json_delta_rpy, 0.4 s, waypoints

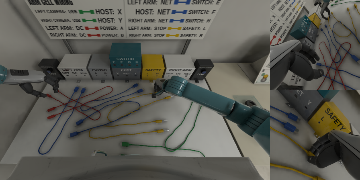R 478 -136 14, 0 0 -100, 99 12 0, 8, tips 16 35 124, 24 58 125, 7 58 125. L 372 362 173, 0 0 -100, -64 77 0, 27, tips 15 -26 124, 24 -68 125, 6 -68 125. Base. Head 0 55. Camera 125 0 546, 57 0 -82, 0 -100 0

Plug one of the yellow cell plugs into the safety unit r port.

{"right": {"position": {"x": 0.3, "y": -0.1, "z": 22.6}, "rotation": {"roll": 0.0, "pitch": 0.0, "yaw": 3.6}, "grip": 0.00, "thumb": {"thumb_x": 1.9, "thumb_y": 18.8, "thumb_z": -6.9}, "index": {"index_x": -1.9, "index_y": -9.3, "index_z": -3.5}, "middle": {"middle_x": -0.9, "middle_y": -9.5, "middle_z": -4.5}}, "left": {"position": {"x": 0.1, "y": 0.0, "z": -0.1}, "grip": 0.29, "thumb": {"thumb_x": -0.5, "thumb_y": 1.1, "thumb_z": 0.2}, "index": {"index_x": 0.0, "index_y": -0.7, "index_z": -0.1}, "middle": {"middle_x": 0.0, "middle_y": -0.2, "middle_z": 0.1}}, "base": {"forward": 0.1, "left": 0.0, "turn_left": 0.0}}
